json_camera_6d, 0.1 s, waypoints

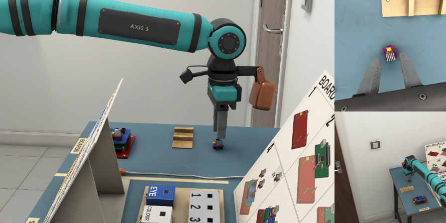R 127 45 1112, -1 93 36, -10 -36 93, 32. Camera 491, 0 -93 -36
{"arm": {"position": [0.127, 0.045, 1.112], "rotation": [-0.995, 0.026, -0.095, -0.098, -0.359, 0.928], "gripper": 0.032}}

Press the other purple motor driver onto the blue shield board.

{"arm": {"position": [0.127, 0.062, 1.118], "rotation": [-0.996, 0.025, -0.083, -0.087, -0.358, 0.930], "gripper": 0.032}}
